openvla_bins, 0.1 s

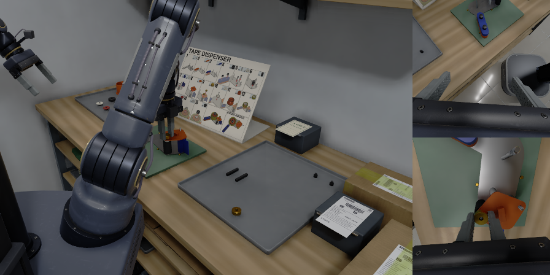R -131 -10 1114, 0 88 47, 70 -34 63, 24. L -548 -176 1130, 57 74 35, -7 47 -88, 110. Base. Camera 607, 0 -88 -47

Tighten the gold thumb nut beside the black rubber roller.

128 128 128 128 155 143 27 128 128 128 128 128 128 255 128 128 128
